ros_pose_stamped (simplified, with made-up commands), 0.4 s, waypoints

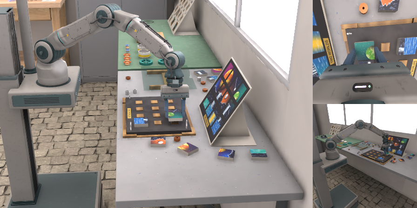R 607 -402 55, 0 -20 -98, -100 0 0, 55. Base. Camera 406 -1975 822, 7 91 -41, 100 -8 0
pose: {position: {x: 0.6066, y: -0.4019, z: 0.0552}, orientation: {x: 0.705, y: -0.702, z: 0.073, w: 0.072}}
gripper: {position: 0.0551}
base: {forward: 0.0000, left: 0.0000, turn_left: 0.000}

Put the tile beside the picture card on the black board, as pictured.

pose: {position: {x: 0.6075, y: -0.4013, z: 0.0437}, orientation: {x: 0.702, y: -0.705, z: 0.072, w: 0.073}}
gripper: {position: 0.0452}
